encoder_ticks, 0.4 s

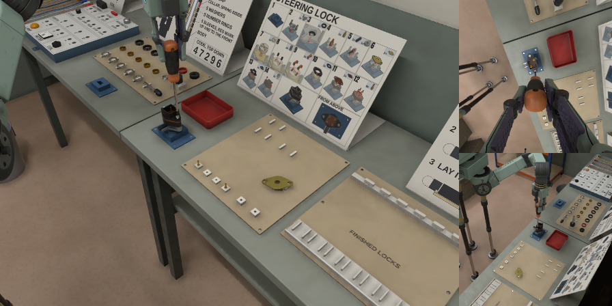R joints -49 114 66 98 62 109 -125, 663 -49 256, 0 0 -100, 92 -40 0, 31. Torso joints 601. Base. Camera 154 -678 682, 55 49 -68, 66 -75 0
1492,3340,2794,3163,2750,3283,620,31,601,0,0,2048

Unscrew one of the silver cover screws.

1508,3313,2773,3161,2771,3312,1222,22,600,0,0,2048
